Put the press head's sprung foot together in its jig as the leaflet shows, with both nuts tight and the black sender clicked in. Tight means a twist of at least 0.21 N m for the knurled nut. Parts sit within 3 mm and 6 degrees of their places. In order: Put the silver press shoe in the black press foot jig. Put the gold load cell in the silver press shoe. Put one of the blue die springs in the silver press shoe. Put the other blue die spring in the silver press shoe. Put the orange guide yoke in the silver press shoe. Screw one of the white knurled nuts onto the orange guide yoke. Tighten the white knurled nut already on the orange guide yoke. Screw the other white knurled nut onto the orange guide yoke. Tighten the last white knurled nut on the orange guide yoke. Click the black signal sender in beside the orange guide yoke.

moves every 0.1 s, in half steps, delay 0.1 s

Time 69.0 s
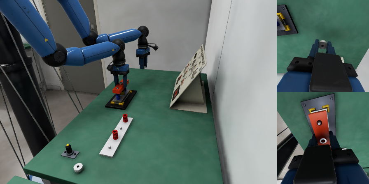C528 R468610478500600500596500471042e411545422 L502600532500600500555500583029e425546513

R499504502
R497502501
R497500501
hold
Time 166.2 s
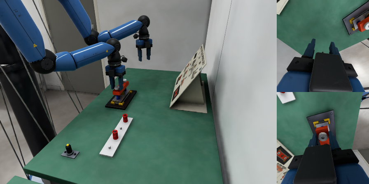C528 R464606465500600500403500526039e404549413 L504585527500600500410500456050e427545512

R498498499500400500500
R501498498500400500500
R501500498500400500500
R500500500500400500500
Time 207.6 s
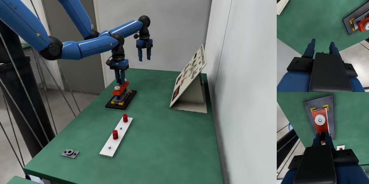C528 R468602478500600500596500471019e406540427 L504586527500600500410500456050e428545511

R499500502500500500540 L498498499500500500540
R498498499500500500540 L498500499500500500527
R499500497500500500540 L500500500
R501500498500500500532
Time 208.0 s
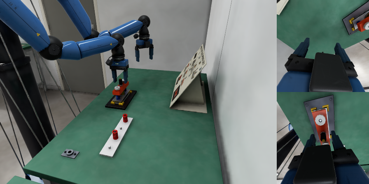C528 R468602478500600500596500471062e406539427 L504585527500600500410500456090e428545511

R500500500
hold
R498492499
R499476497
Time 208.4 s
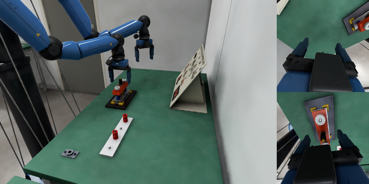C528 R468602478500600500596500471094e406540427 L504585527500600500410500456094e428545511

R499458497
R497444497
R495440485
R495446465
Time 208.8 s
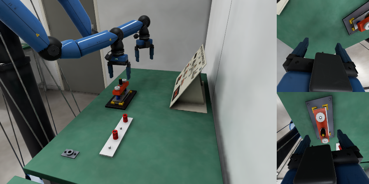C528 R468594477500600500596500471094e406540426 L504585527500600500410500456094e428545511

R492464447
R490482435
R488492430
R488494430
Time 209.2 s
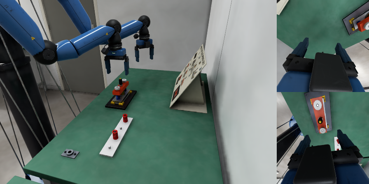C528 R466585467500600500596500471094e403543421 L504585527500600500410500456094e428545511

R487494427
R487494427
R487492432
R489492439
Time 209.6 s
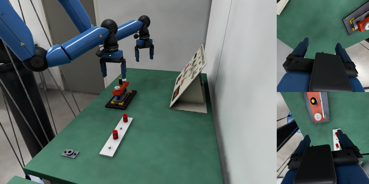C528 R464584453500600500596500471094e397547412 L504585527500600500410500456094e428545511

R490492450
R494496463
R498498478
R499500491
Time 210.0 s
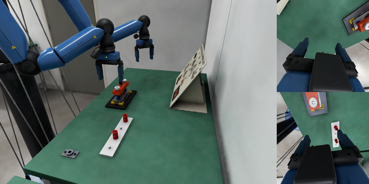C528 R461582439500600500596500471094e392549407 L504585527500600500410500456094e428545511

hold
hold
hold
hold
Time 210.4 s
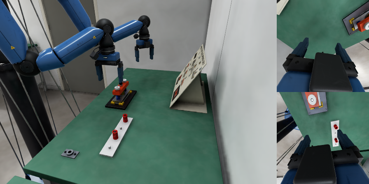C528 R461582438500600500596500471094e392549407 L504585527500600500410500456094e428545511

hold
hold
hold
hold
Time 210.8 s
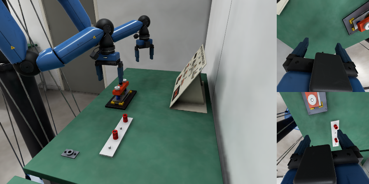C528 R461582438500600500596500471094e392549407 L504585527500600500410500456094e428545511

hold
hold
hold
hold
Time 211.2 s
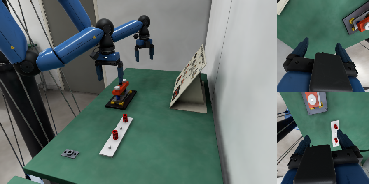C528 R461582438500600500596500471094e392549407 L504585527500600500410500456094e428545511

done
